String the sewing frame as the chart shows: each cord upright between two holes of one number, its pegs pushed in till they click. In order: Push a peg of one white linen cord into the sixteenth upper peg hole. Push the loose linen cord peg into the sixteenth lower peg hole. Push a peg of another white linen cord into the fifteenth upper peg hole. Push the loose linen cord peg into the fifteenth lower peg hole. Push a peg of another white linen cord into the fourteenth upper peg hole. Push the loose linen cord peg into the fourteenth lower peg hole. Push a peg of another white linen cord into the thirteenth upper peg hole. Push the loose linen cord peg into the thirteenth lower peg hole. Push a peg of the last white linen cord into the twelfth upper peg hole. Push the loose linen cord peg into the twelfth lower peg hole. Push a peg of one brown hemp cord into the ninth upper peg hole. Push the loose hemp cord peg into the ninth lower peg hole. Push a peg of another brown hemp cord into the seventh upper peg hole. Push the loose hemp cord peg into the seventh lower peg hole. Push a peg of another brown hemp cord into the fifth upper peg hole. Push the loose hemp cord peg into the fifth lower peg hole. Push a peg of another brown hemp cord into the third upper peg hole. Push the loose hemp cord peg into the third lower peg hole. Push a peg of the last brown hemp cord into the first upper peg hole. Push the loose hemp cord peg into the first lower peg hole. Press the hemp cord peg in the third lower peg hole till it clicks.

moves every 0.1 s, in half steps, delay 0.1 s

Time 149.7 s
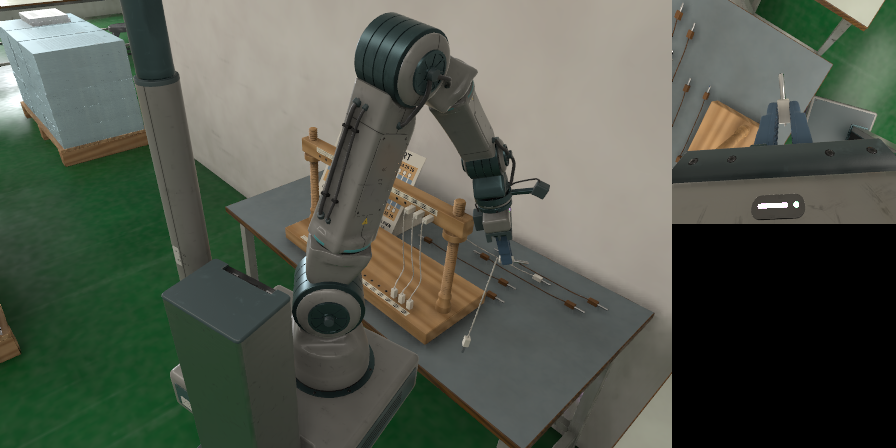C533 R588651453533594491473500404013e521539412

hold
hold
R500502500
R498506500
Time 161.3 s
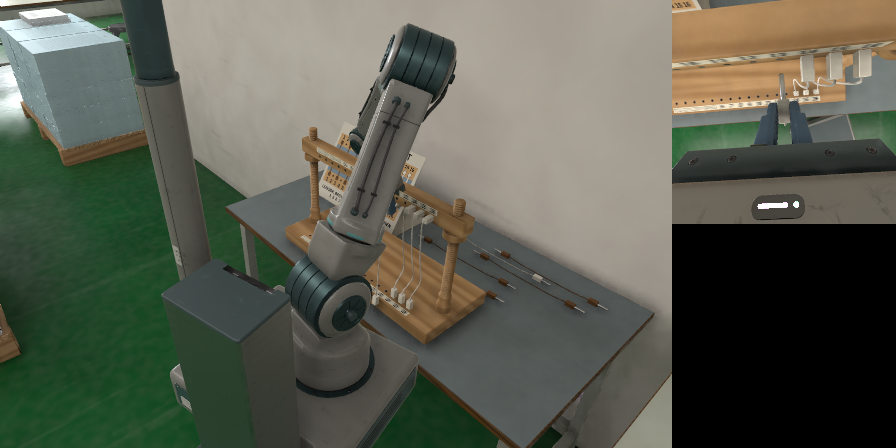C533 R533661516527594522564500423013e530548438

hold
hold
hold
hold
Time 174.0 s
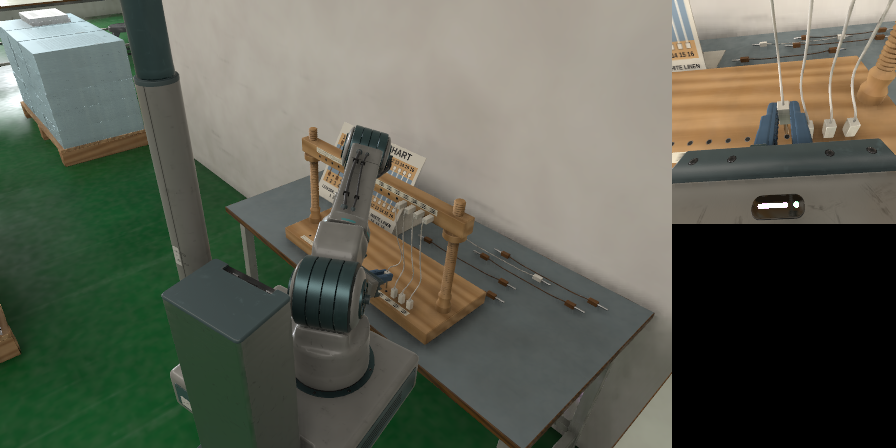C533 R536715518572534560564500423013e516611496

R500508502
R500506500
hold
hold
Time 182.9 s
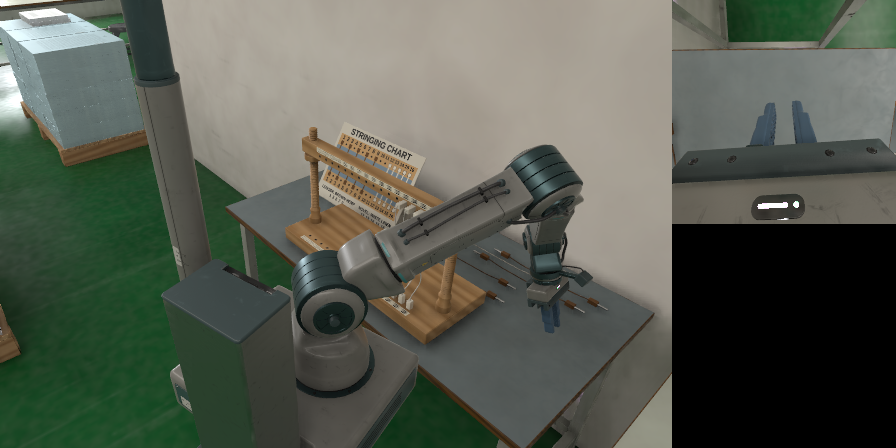C533 R628708461523594476429500430019e580590424

hold
R500500500
hold
hold
R500500502
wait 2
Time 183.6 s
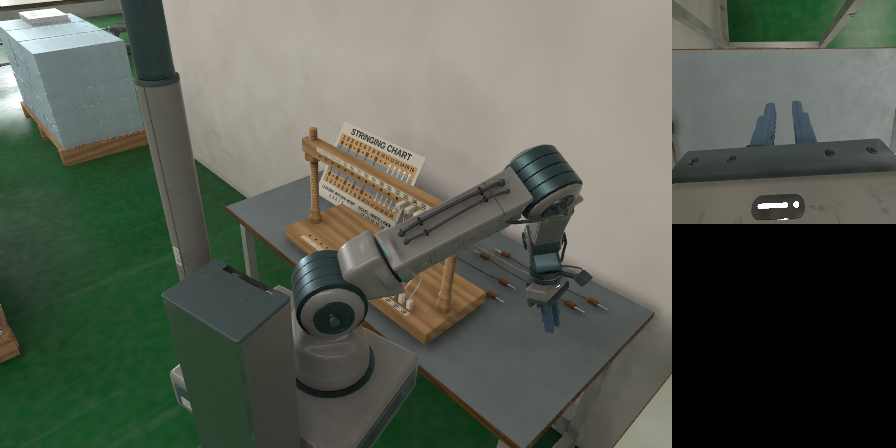C533 R628709462524594476429500430019e580590424

hold
B503500501
B512500501
B525500502
B538500502
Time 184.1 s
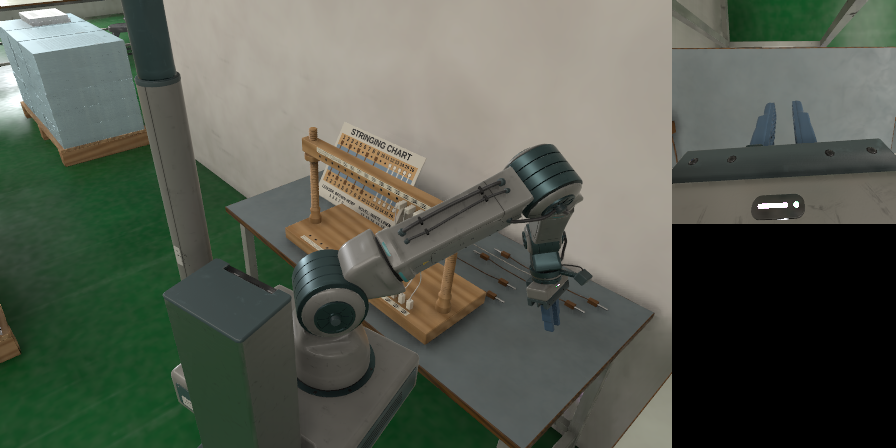C533 R629708464524594476429500430019e583590428

B549500503
B557500503
B563500504
B565500504
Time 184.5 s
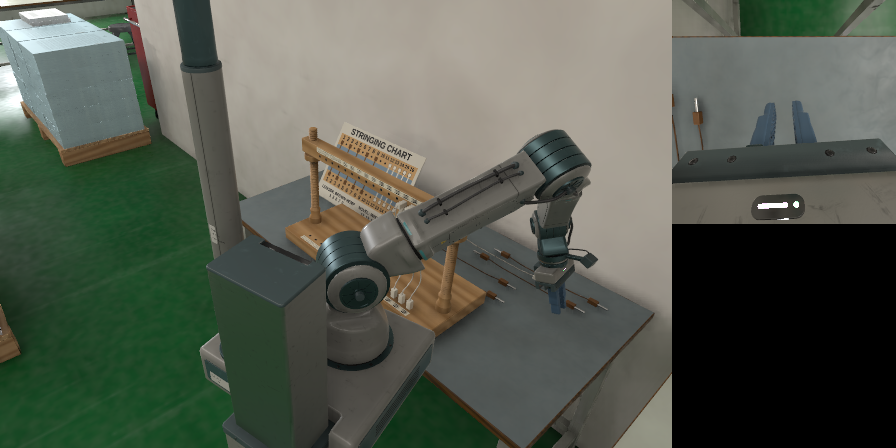C533 R639708480524594476429500429019e592590442

B564500504
B560500504
B554500504
B545500503
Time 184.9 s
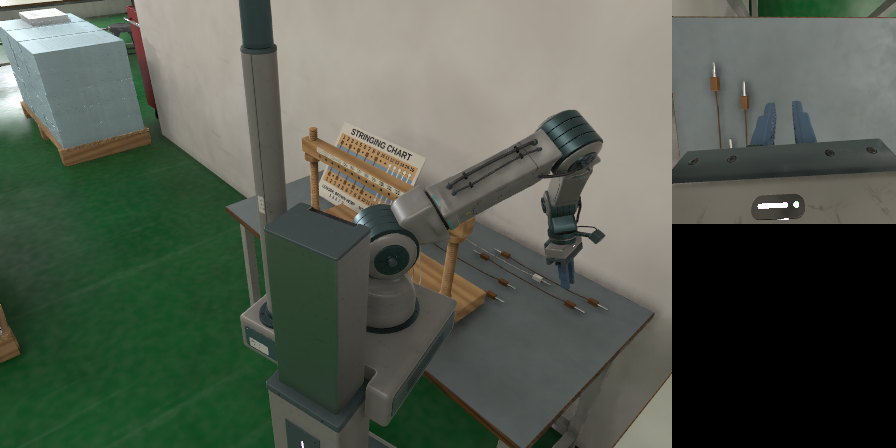C533 R655709506524594476430500428019e610590470

B534500502
B520500501
hold
hold
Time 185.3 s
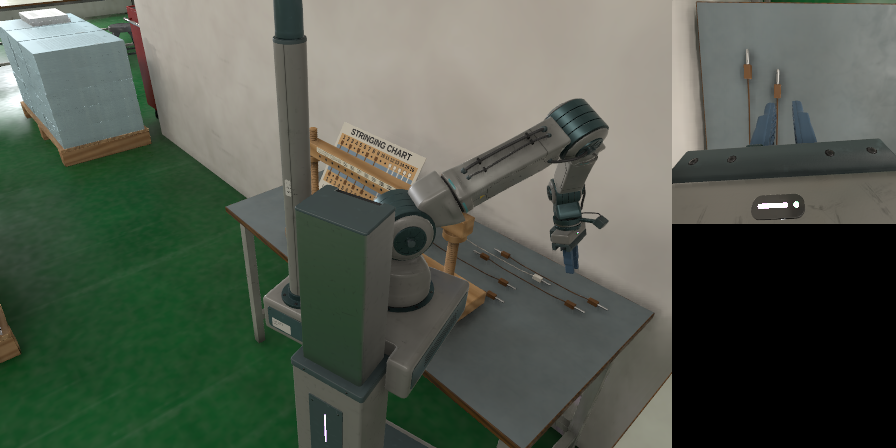C533 R662709517524594476431500428019e615590478

hold
hold
hold
hold
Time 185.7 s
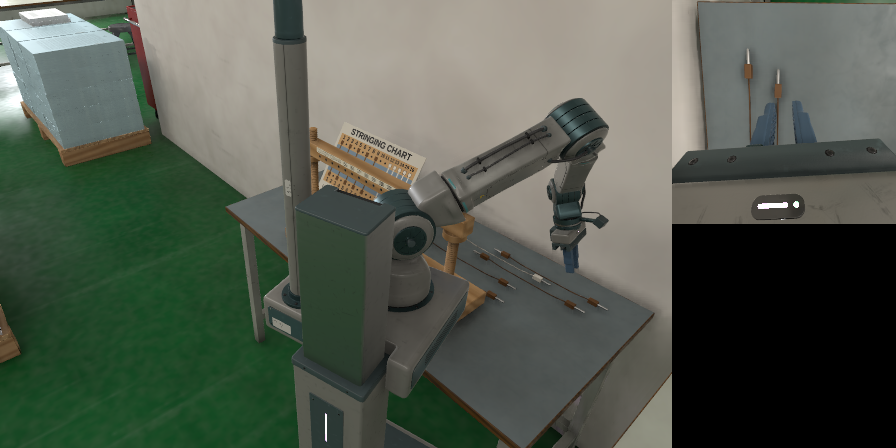C533 R662709517524594477431500428019e615590478

R497502506500500500505
R496508515500502500500
R491518529
R488526540500504500500
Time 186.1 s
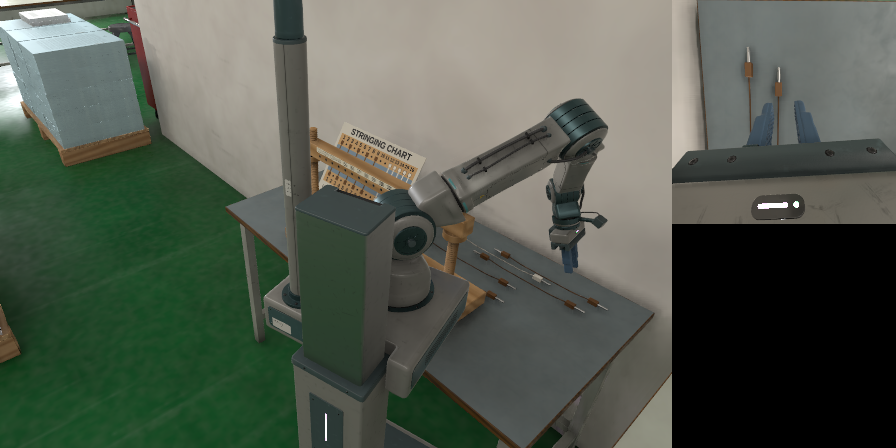C533 R661710518524594476430500429024e615592480

R486530552502506502500
R484532556502506502500
R483532560500506502500
R483532562500506500500
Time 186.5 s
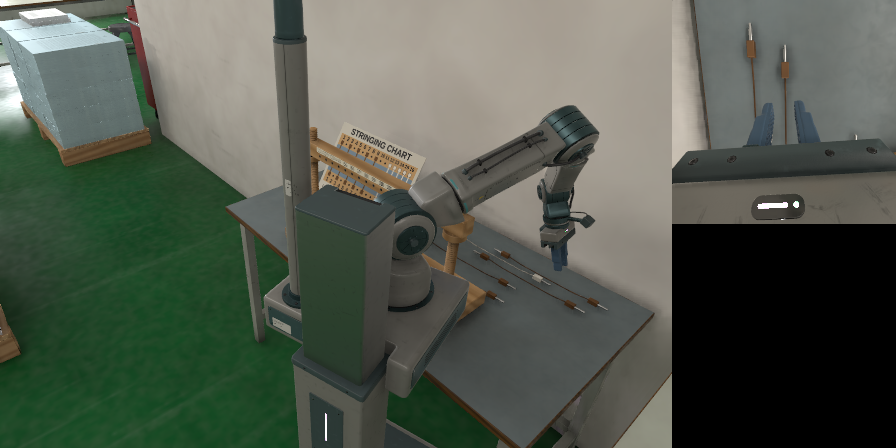C533 R658716529522595476427500431024e616600489

R483532562502506500500
R482532558502504500500
R484530552502504502500
R485528546500504502500e497540528
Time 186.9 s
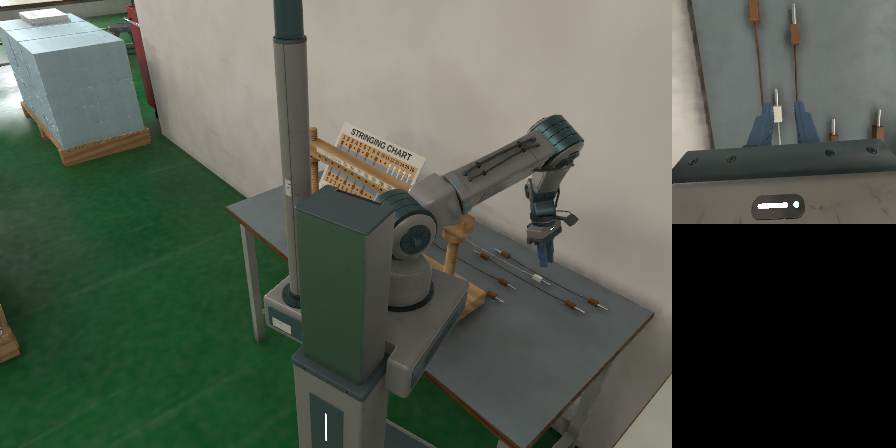C533 R654723542521595476425500434024e614608498

R489520531500504500500
R494512519
R497504508
hold
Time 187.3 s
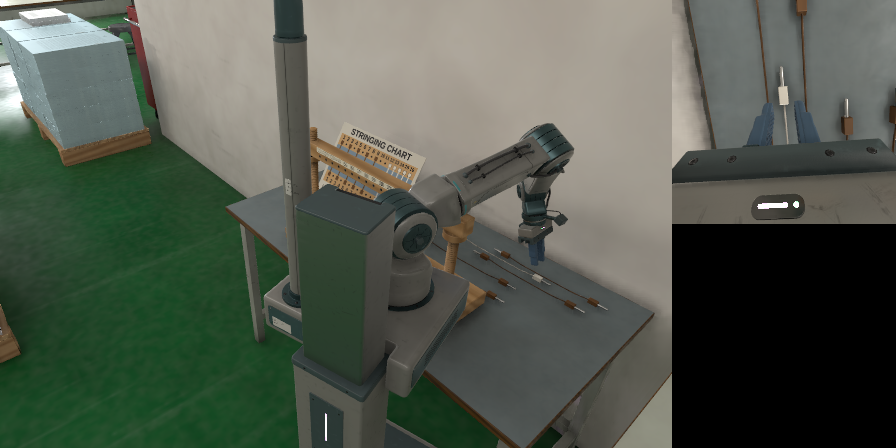C533 R652727548520595476423500436024e614612502

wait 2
R500500500
R502502500
R502506498
R504514496
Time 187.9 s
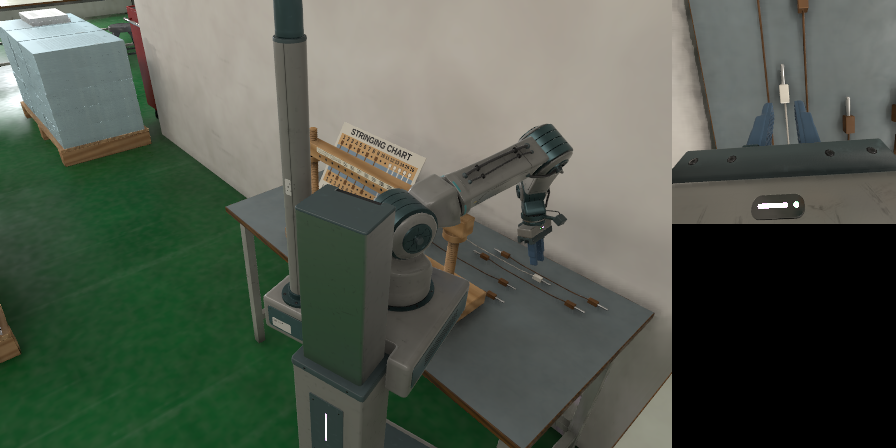C533 R652727548520595476423500436024e614613502

R503524494
R505534491
R507540491
R509538491502500500500
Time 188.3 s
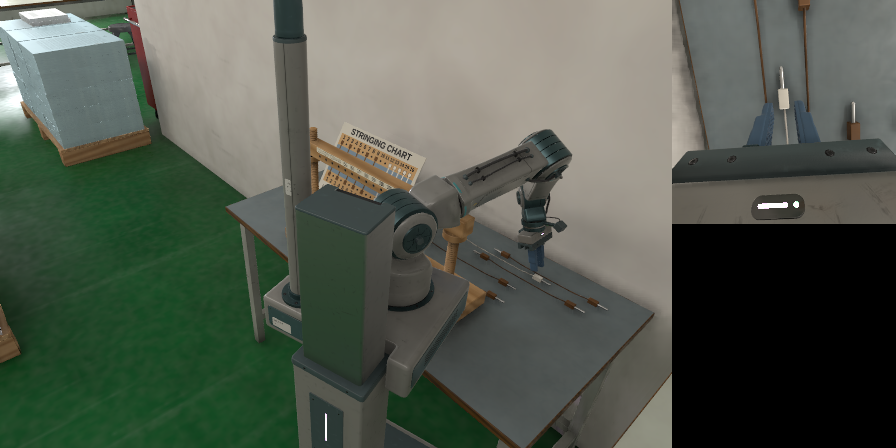C533 R654734546520595476423500436024e615618502

R507536491
R505528491
R502520496
R502510500
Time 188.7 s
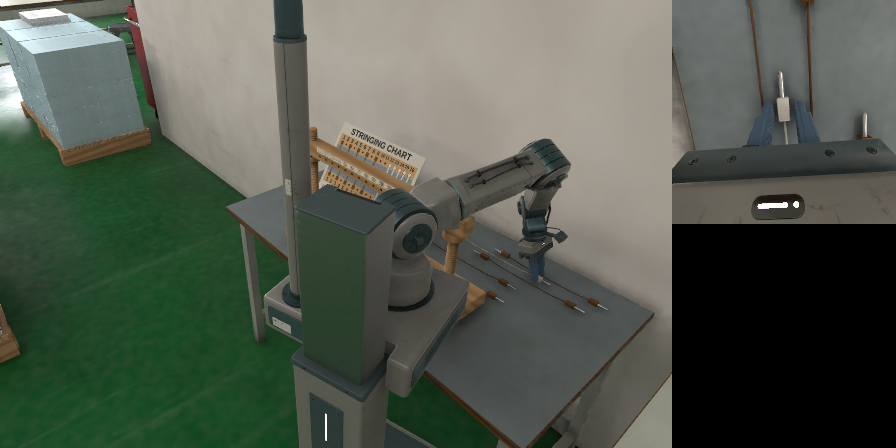C533 R655739545520595476423500436024e615621502

hold
hold
R500500498
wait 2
R500500500500500502476
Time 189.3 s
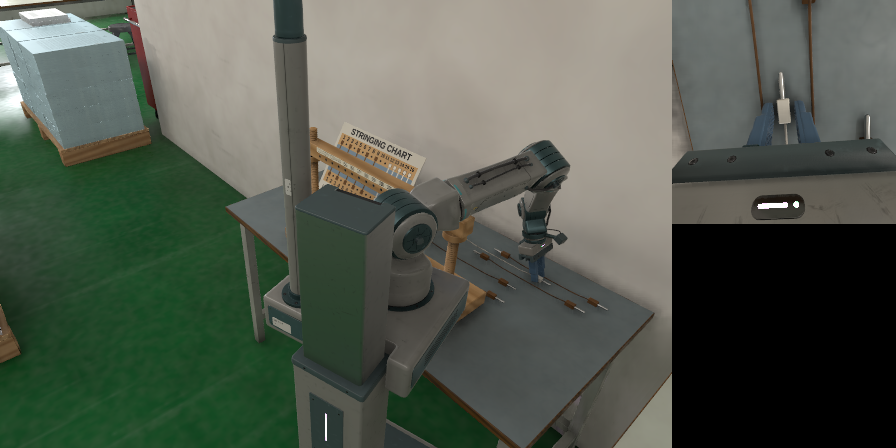C533 R655740545520595477423500436024e615622502

hold
hold
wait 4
R500496500
R500490500
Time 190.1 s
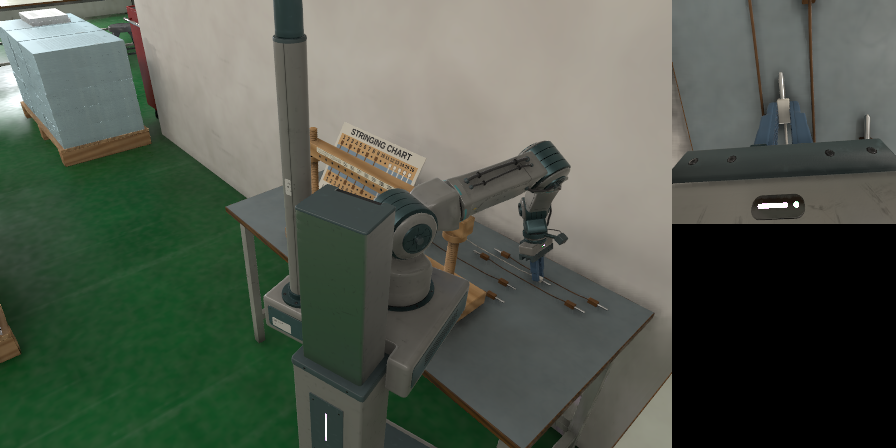C533 R655740545519595477423500436013e615623502

R500482500
R500476500
R500466502e501478492
R500458500e501470488
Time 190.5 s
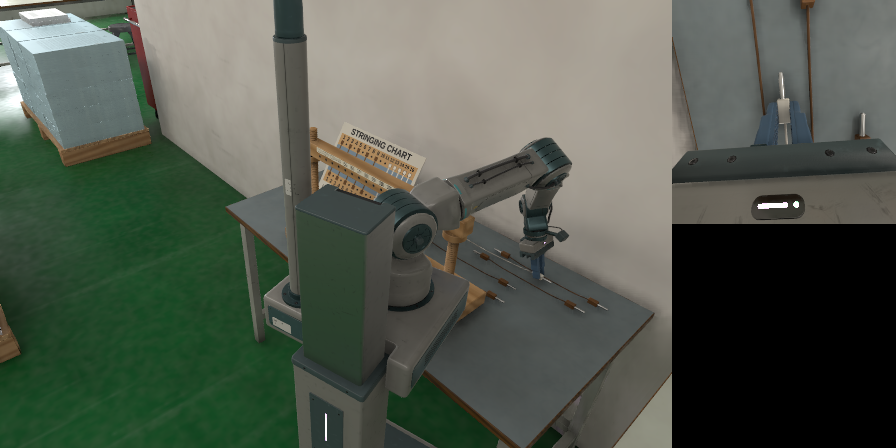C533 R655737545519595477423500436013e615620502

R500448500e499462488
R500438500e499456488
R498432500
R498428500
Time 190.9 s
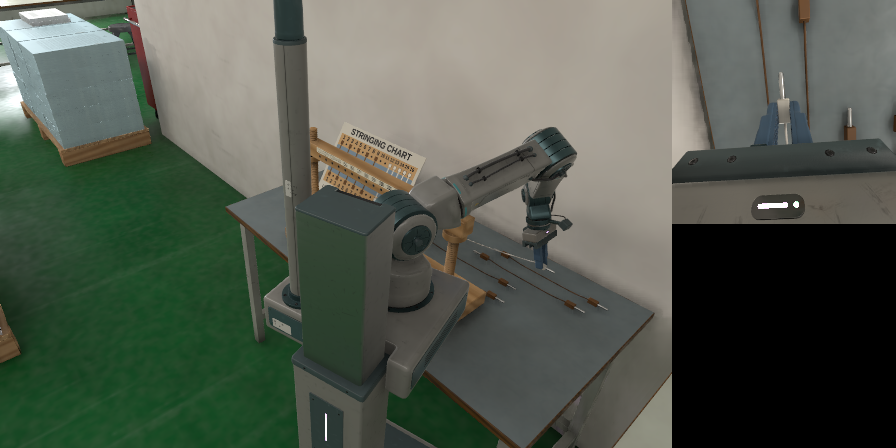C533 R655725545519595477423500436013e615609498

R498422500
R500414500
R500412500498500500500
R500414498e488450479
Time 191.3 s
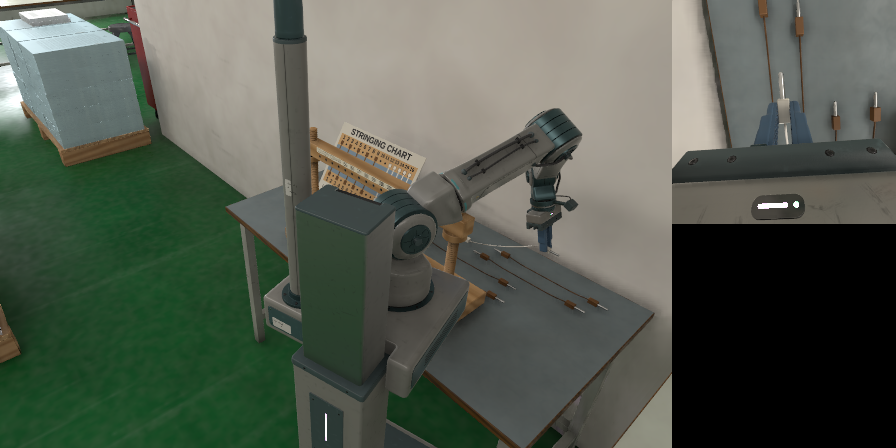C533 R655710545519595477423500436013e613600496

R500418500500498500500e487454477
R500420500e486456479
R498424502500498500500e486460485
R500428502498496500500
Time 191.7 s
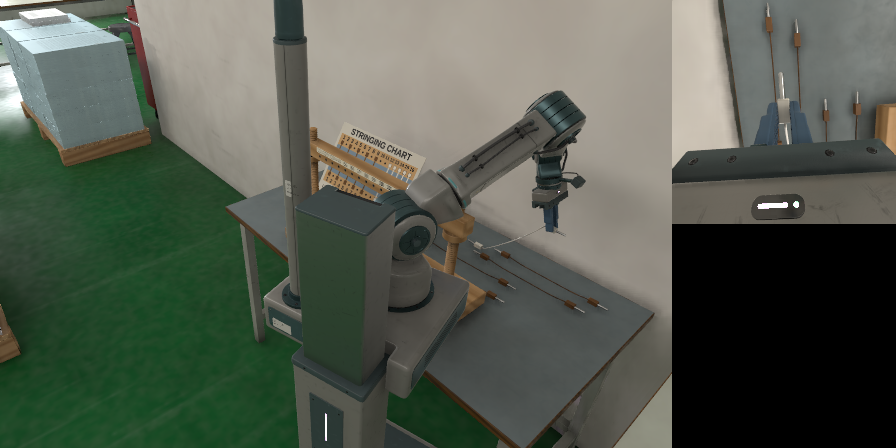C533 R654690545520595477424500435013e610588491

R502434500
R502436498500496500500
R500438496500496500500
R498444498500496500500
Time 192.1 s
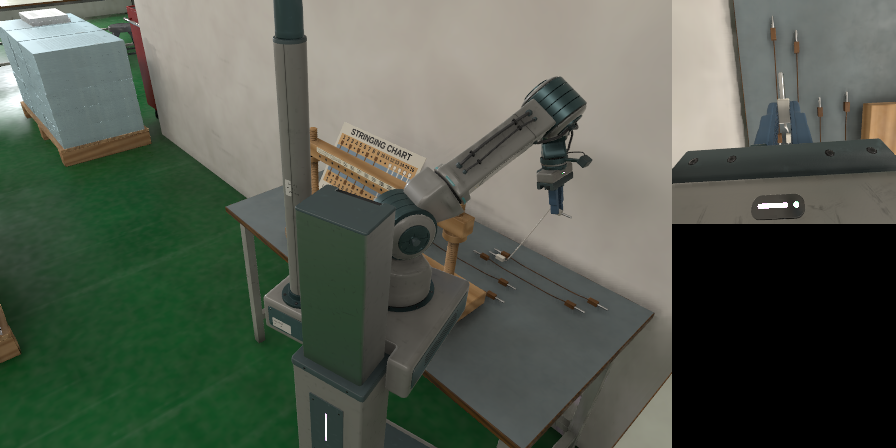C533 R655678545520595477426500433013e607582489

R500448498500494500500
R500452496500494500500
R499454492500494502500
R497456488500494500500
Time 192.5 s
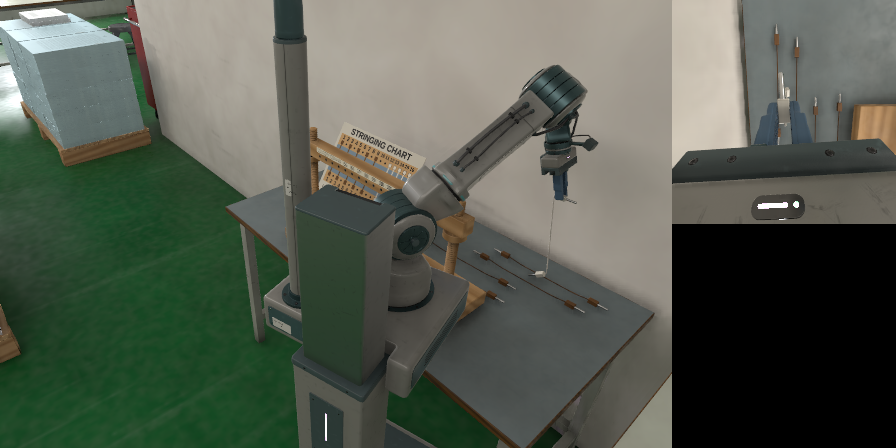C533 R654667544521595478428500430013e604576486

R494462483500494500500e489476475
R487468475498492500500e488474469
R482476468498490500500
R478480462500488500500
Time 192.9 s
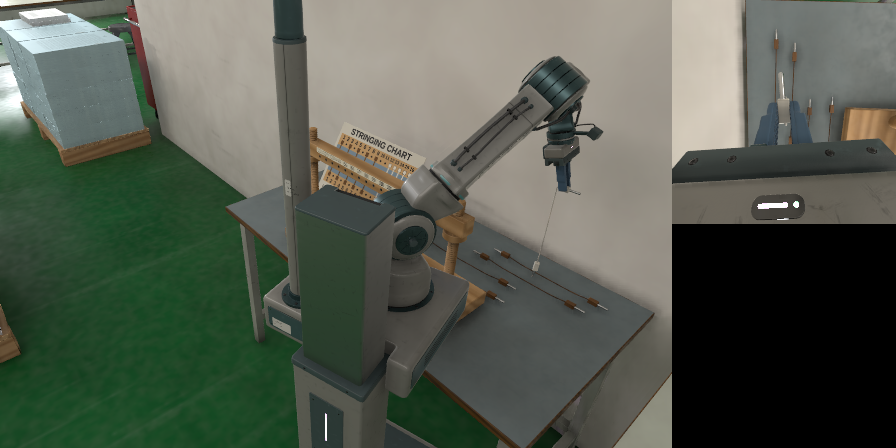C533 R653659541522595479432499427013e601571481

R471484457500488500500
R466488449500488502500
R462492444500486502500
R457494438500484500500
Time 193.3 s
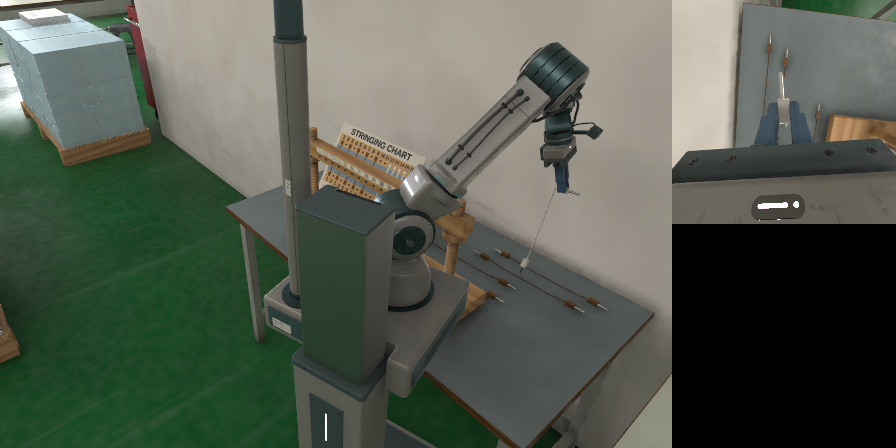C533 R646655530524595481440499420013e594560470

R456496432500484500500
R456500432500484500500e452460449
R458504432500482502500
R459506436498482502500
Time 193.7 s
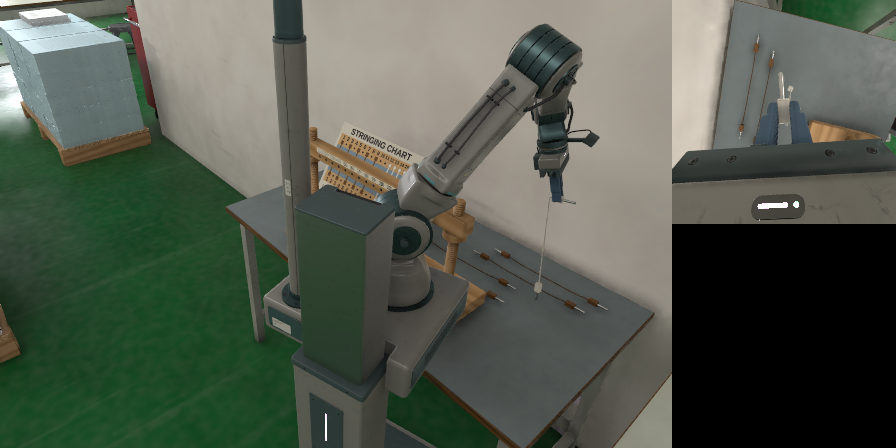C533 R637655516527595484450500413013e583551460

R461508442500484500500
R468510445500486500500
R474512451500486500500
R481514456500486502500
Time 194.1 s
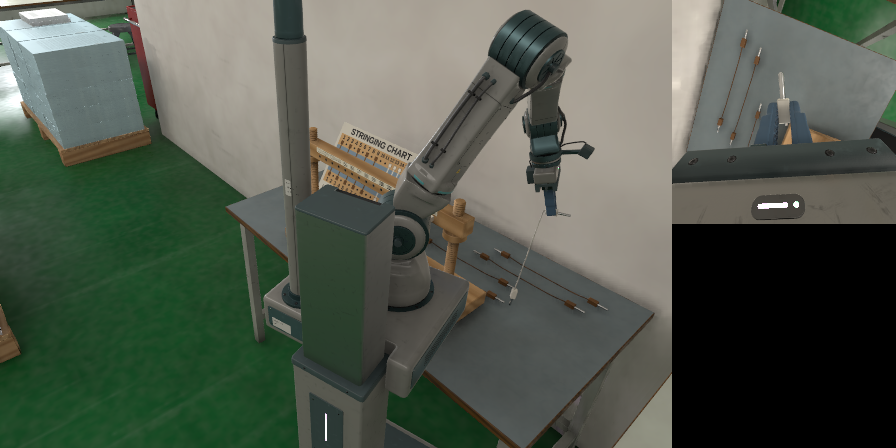C533 R631656505528595487459500409013e575546455

R484516464500488502500
R487514469500490500500
R489514475500492500500
R492512481500492500500
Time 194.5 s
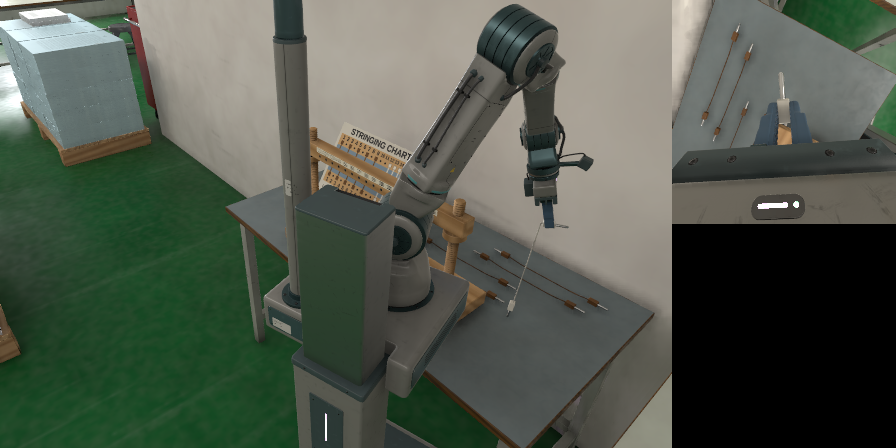C533 R627659497529595490468500405013e570544452

R496512484498494500500
R497510490500496500500
R497508494500496500500
R498504496
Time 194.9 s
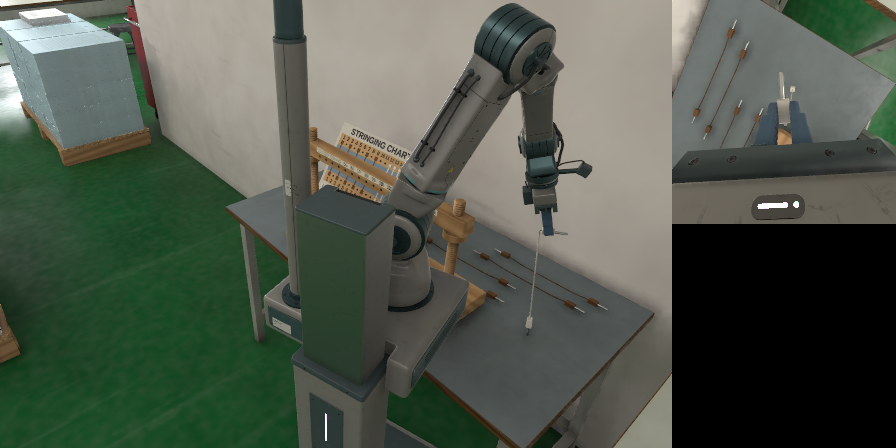C533 R626662494529595491472500404013e569544451

R498502498
hold
hold
R500500498
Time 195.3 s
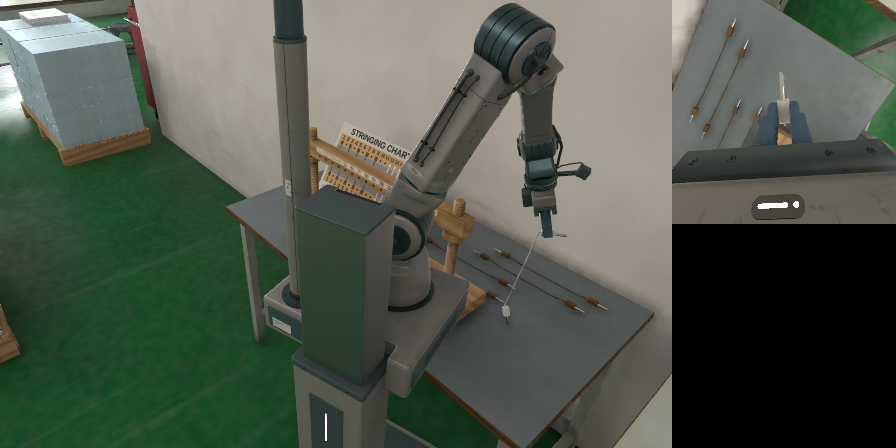C533 R625663493529595491473499404013e569544451

hold
R500500500
hold
hold
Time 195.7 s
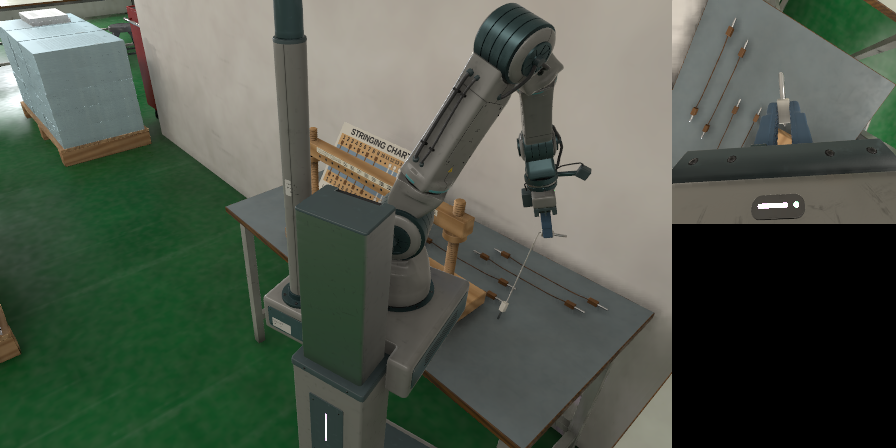C533 R625663493529595491473499404013e569544451

hold
hold
B496500500
B485500499
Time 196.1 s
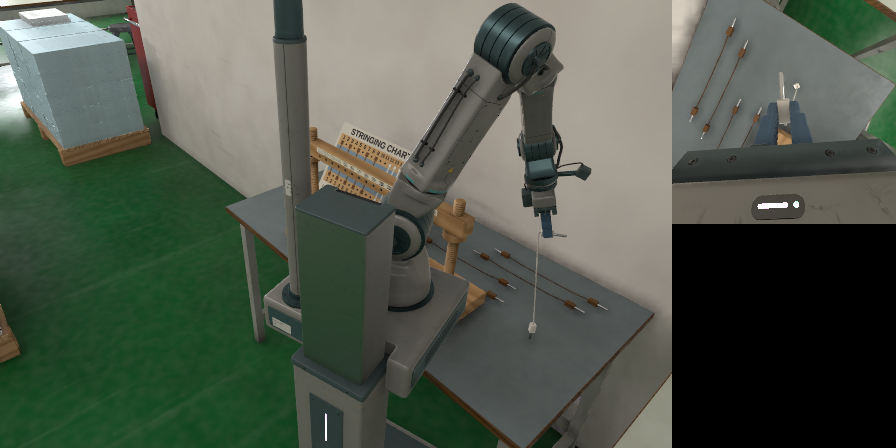C533 R625663493529595491473499404013e569544451

B472500497
B459500495
B449500494
B441500494
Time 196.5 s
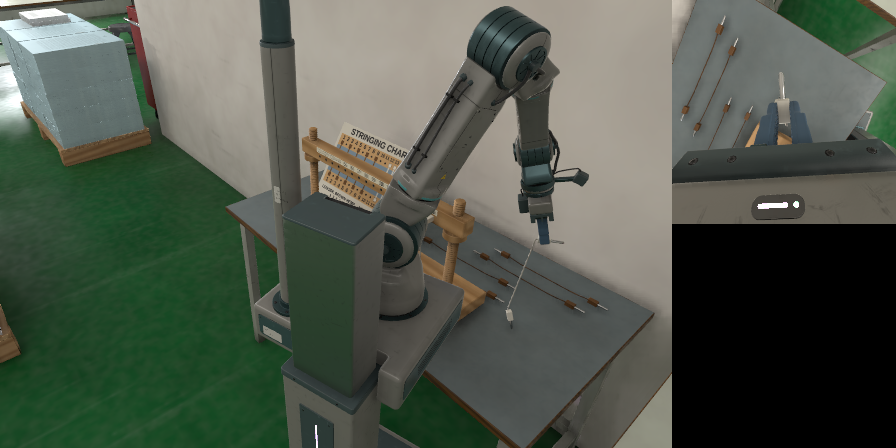C533 R620663484529595491473499404013e563544443

B436501493
B434501492
B436501493
B441500496
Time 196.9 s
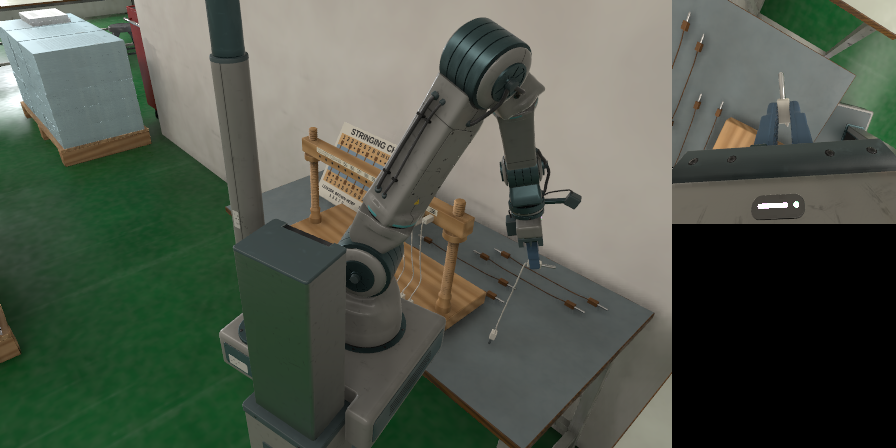C533 R606663461529595490471499404013e548544420

B448500496
B457500496
B469500496
B483500498
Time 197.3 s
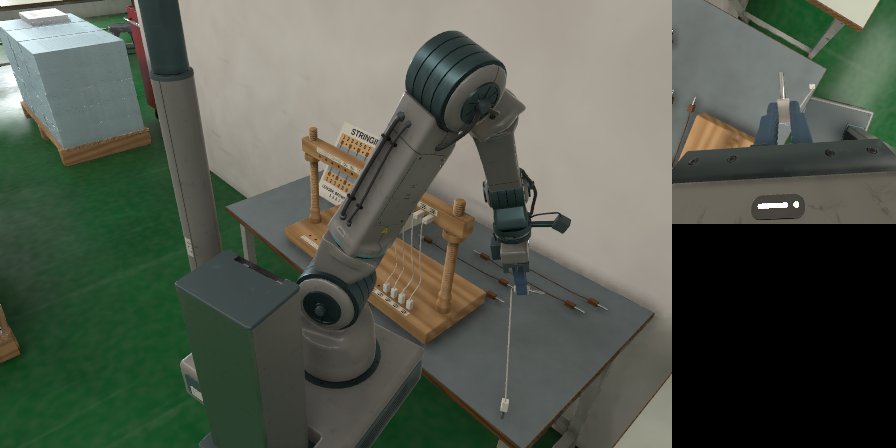C533 R593663441529595490469500405013e535544402

hold
hold
hold
hold
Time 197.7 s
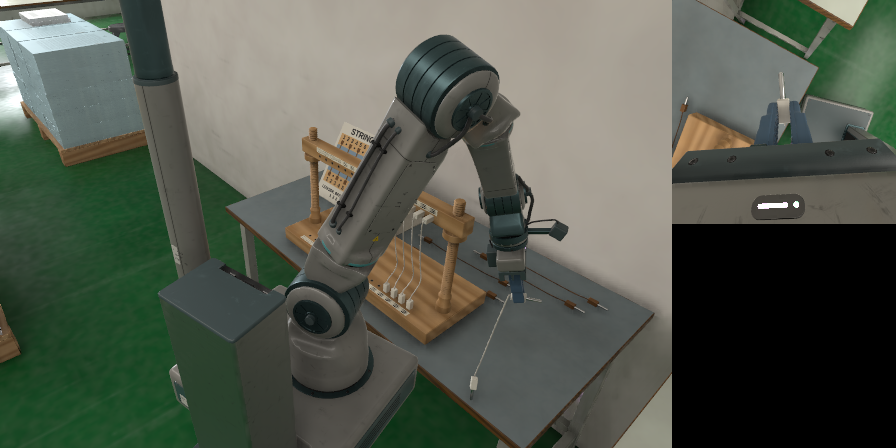C533 R591663437529595490469499405013e533544398

hold
hold
hold
hold
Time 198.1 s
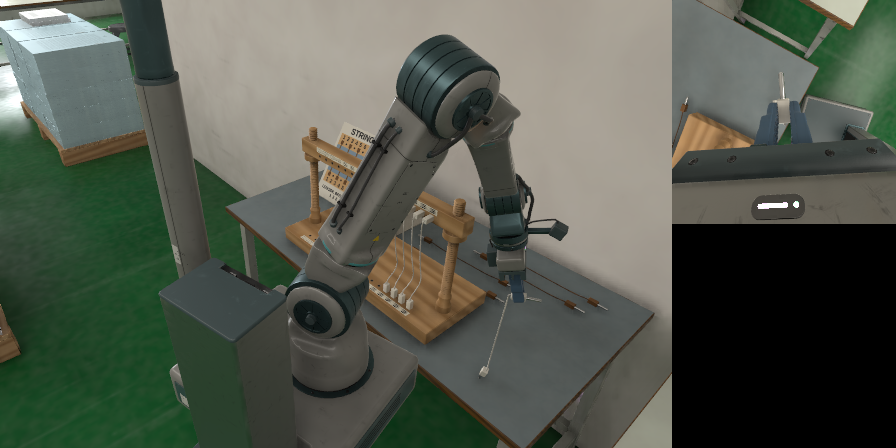C533 R591663438529595490469499405013e533544398

hold
hold
hold
hold
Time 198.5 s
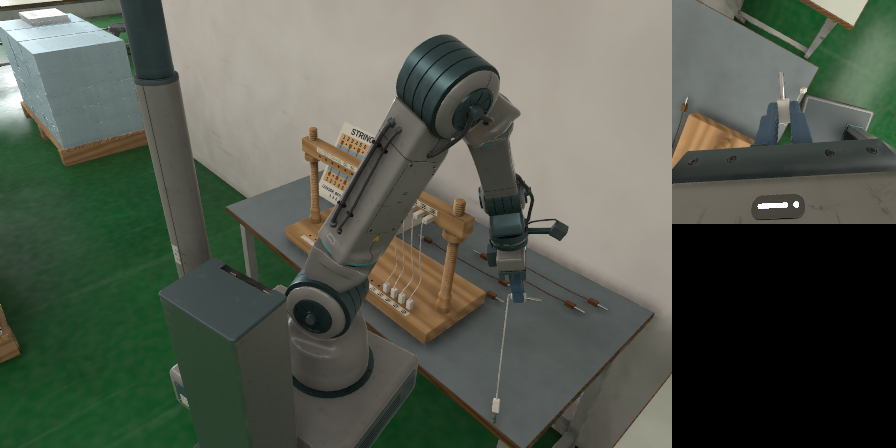C533 R591663438529595490469499405013e533544398

hold
hold
hold
hold
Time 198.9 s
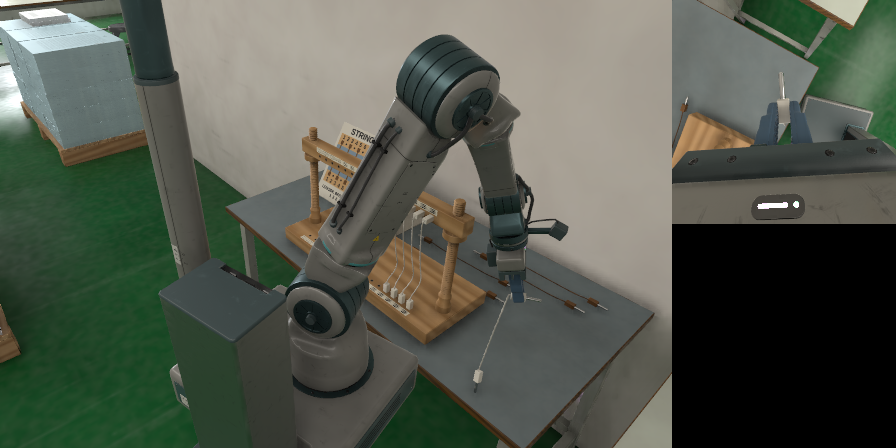C533 R591663438529595490469499405013e533544398

hold
hold
hold
hold
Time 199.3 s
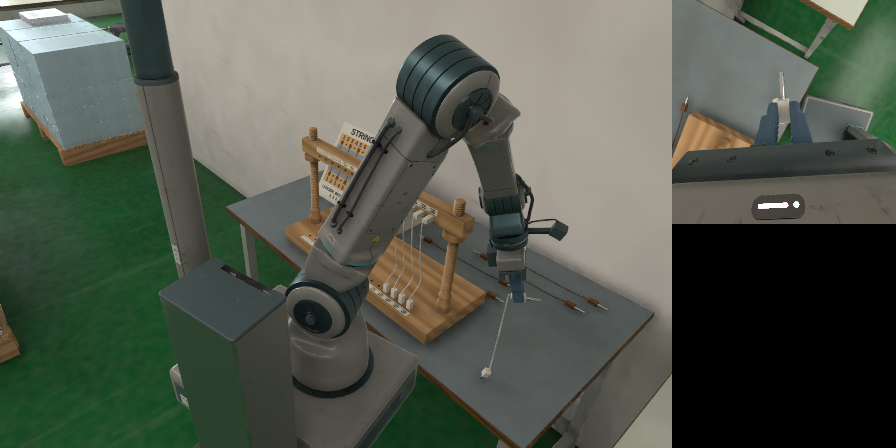C533 R591663438529595490469499405013e533544398

hold
hold
hold
hold
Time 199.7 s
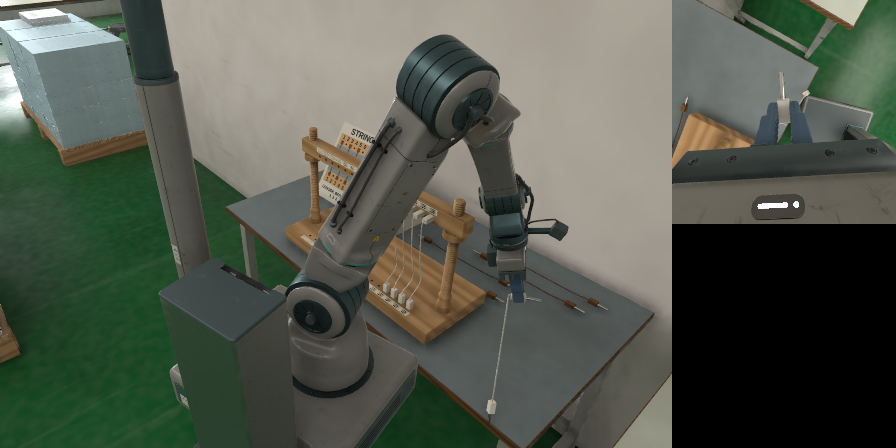C533 R591663438529595490469499405013e533544398

hold
hold
hold
hold
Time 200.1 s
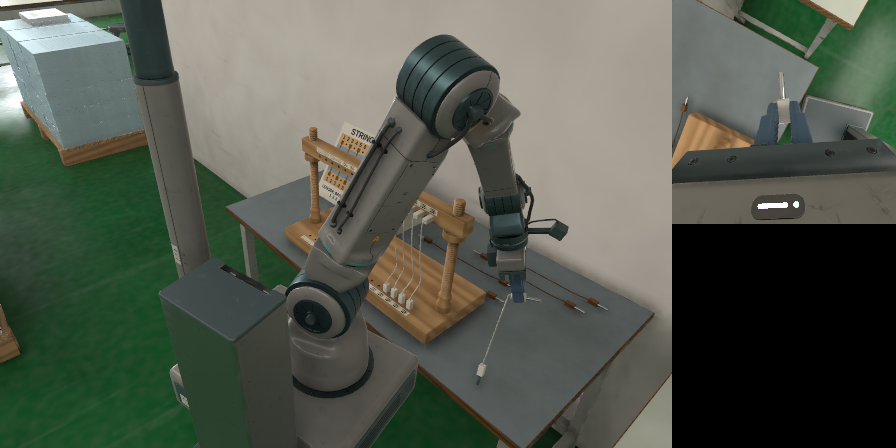C533 R591663438529595490469499405013e533544398

hold
hold
hold
hold
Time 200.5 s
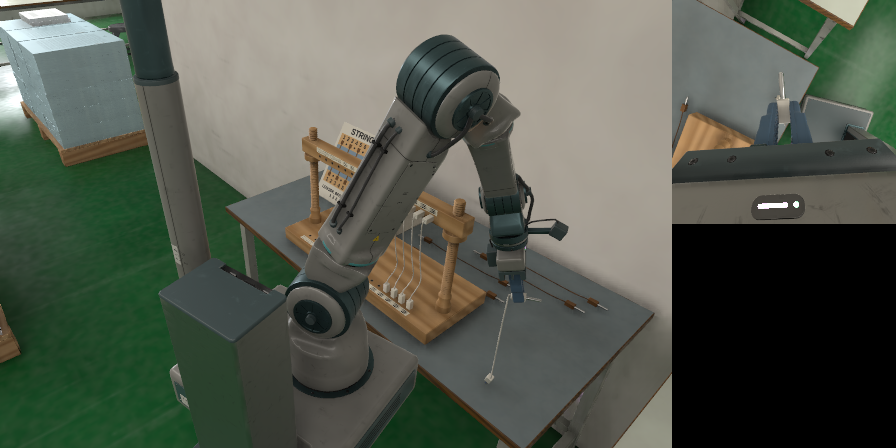C533 R591663438529595490469499405013e533544398

hold
hold
hold
hold
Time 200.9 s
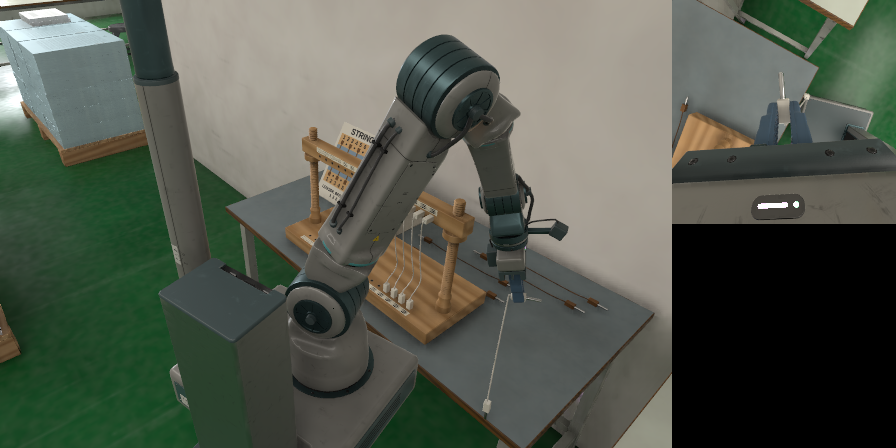C533 R591663438529595490469499405013e533544398

hold
hold
hold
hold
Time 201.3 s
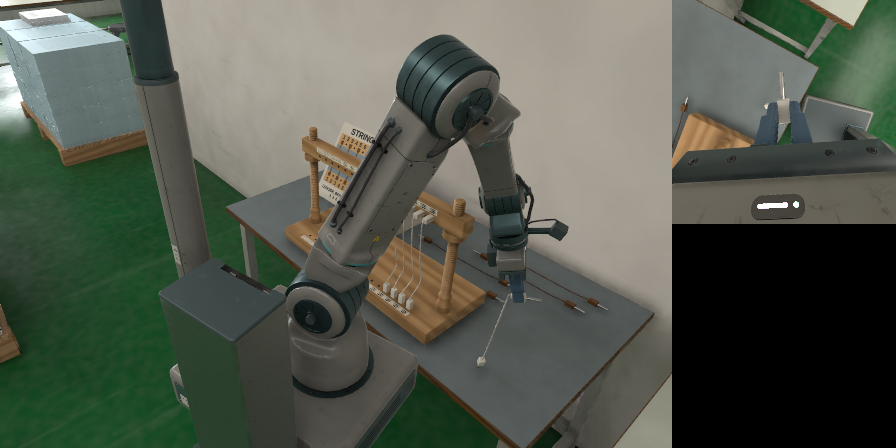C533 R591663438529595490469499405013e533544398

hold
hold
hold
hold
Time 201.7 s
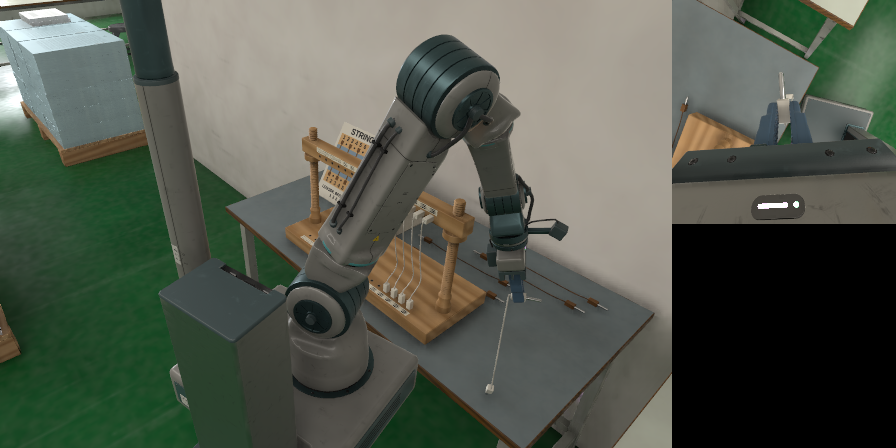C533 R591663438529595490469499405013e533544398

hold
hold
hold
hold
